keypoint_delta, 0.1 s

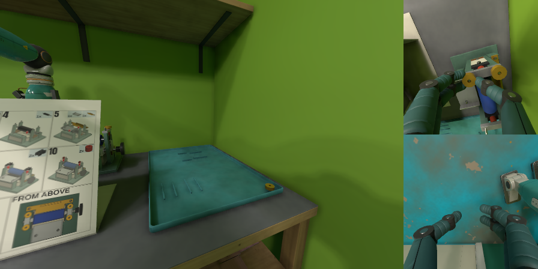R 99 698 -466, 0 100 0, -41 0 91, 33, tips 0 -26 146, 12 24 147, -12 24 147. L -533 72 473, 1 100 0, -8 0 100, 14, tips 0 15 144, 12 -17 146, -12 -15 145. Base. Head 46 11. Camera 1045, 0 19 98, 100 0 0

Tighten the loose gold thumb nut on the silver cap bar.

R500500500501500495498500504t500500500i500500500m500500500 L500498499509500485487500515t500475486i500523490m500519492 E500500
